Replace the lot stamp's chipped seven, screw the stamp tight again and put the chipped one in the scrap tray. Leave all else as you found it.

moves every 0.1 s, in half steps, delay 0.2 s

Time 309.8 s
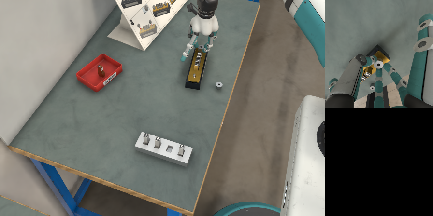C552 R536710491500600500595500469023t500479648i612464630m513514650r490516650l387463629e565587413

R502496498500398500500t500495499m503506499r496505499
R500498498500398500500t500494500m502505498r496504498
R500498498500400500500t500496499m500503497r497502497
R500498498500400500500t500500499m499501498r499500498
R502498498500400500500
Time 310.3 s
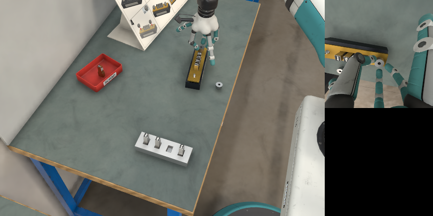C552 R536709491500600500579500562032t500476647i612464630m516519649r487520649l387463629e565586413

R502498498500398500500t500501500m499500499
R500498498500398500500m499500500
R500498498500400500500
R500498498500400500500
R502498498500398500500
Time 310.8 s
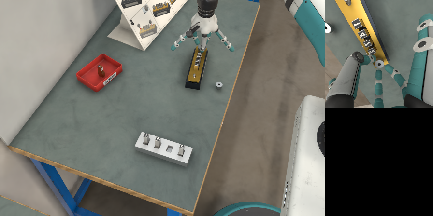C552 R536710491500600500494500600032t500476646i612464630m514519647r486520647l387463629e565587413

R502498498500398500500
R502502498500400500500
R502504498500400500500
R502506496500398500500
R500504498500406500500
